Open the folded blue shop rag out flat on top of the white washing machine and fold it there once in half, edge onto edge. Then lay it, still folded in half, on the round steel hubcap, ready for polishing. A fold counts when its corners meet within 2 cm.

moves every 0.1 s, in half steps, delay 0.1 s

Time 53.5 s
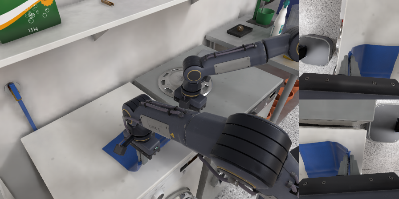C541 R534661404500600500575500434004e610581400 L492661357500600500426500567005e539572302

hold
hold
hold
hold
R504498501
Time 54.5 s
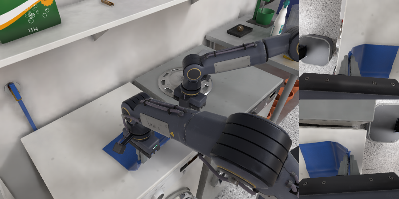C541 R534661404500600500575500434004e610581400 L492660357500600500426500567005e540572302

R461488543 L460488545
R446490557502500501500 L447490558
R444496555505500504500 L447494555502500501500
R447502552510500510500 L447500552504500505500
R448510551513500515500 L447510552505500506500
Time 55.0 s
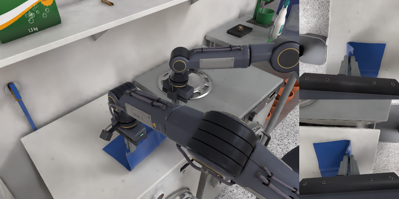C541 R522659417497600502575504434004e601593402 L480659370499600501426499567005e530580312

R450520548516500518500 L449520549507500508500
R453528544516500518500 L453526544507500508500
R458534538515500517500 L459532536505500506500
R463536535514500518500 L463538535505500506500
R464540533514500518500 L466540534505500506500
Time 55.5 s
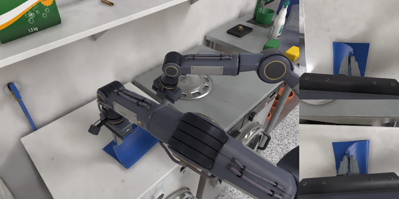C541 R509667428483597515573523435004e596602402 L467667381494600505426493567005e523591322

R468538531515500517500 L468536531504500505500
R480524520 L480524520
R495506506504500505500 L494508508
hold
L506496499502500501500
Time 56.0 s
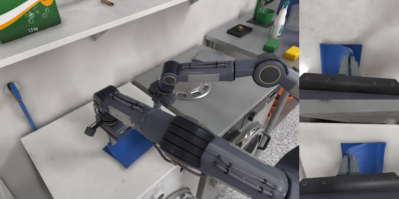C541 R504672432476595522571532437004e595605402 L462672386492600506427490567005e520597326

L503498500
hold
hold
R495518506503500502500 L495516509502500504500
R486536515505500506500 L488534516504500505500
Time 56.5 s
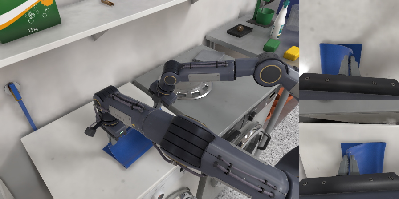C541 R504672432476595522571533437004e595604403 L462672386492599507427489567005e520596326

R484546518507500508500 L484546518
R488538516505500506500 L486538515503500502500
R494532511505500504500 L491532511
R495530509505500504500 L494528508
R496516505 L498516503
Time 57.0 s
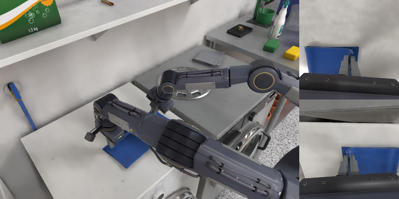C541 R500684436471592526569539439004e592611403 L458683390490599509427487567005e518604330

hold
hold
R504496498
hold
hold
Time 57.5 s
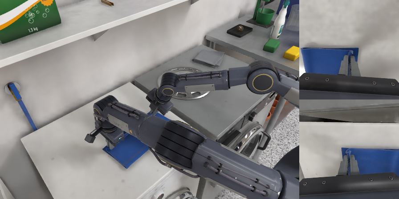C541 R500685436471592526569539439004e592612403 L458684390490599509427486567005e517605330

hold
R502498501500500503523 L500498503500500500523
R499498504500500503524 L499498504500500500524
R499498504502500504500 L499498504
R498500503503500502525 L499498504500500503525
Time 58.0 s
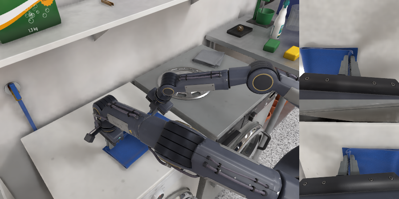C541 R500685437470591527568541439010e592612403 L457684390490599509427487567008e517606331

R498496503 L498496503
R499496504503500502509 L496494505500500500512
R495486509505500506500 L494488508
R493478509507500508503 L494478511500500500503
R496464505505500506500 L497464508
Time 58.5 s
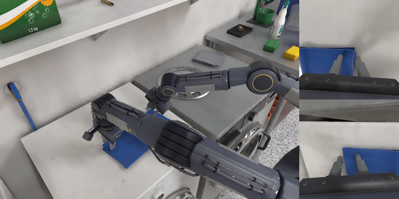C541 R498683438467589530567545441036e592612403 L456683392490599509427486567037e517607333

R504454498502500504503 L503452500500500500503
R511444493498500499500 L509444492
R516444489496500495500 L515442487
R513464490 L515464491
R509484495498500499500
